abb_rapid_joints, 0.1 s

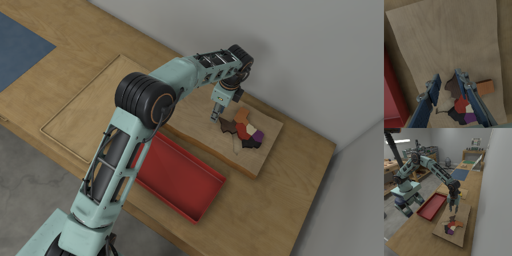R joints -11 51 -24 70 21 63 73, 647 -27 92, 1 0 -100, 100 5 1, 36. Torso joints 380. Base. Camera 54 -160 1015, 46 16 -87, 53 -84 12
MoveAbsJ [-10.8,50.5,-24.0,70.1,20.8,63.2,72.6], vmax, fine, tool0;
g_MoveTo 36.4;
Set_torso [380.0];
Set_base [0.0,0.0,0.0];

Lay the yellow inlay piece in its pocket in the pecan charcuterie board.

MoveAbsJ [-15.9,49.4,-24.1,70.7,20.3,63.8,77.7], vmax, fine, tool0;
Set_base [-0.1,0.0,0.0];
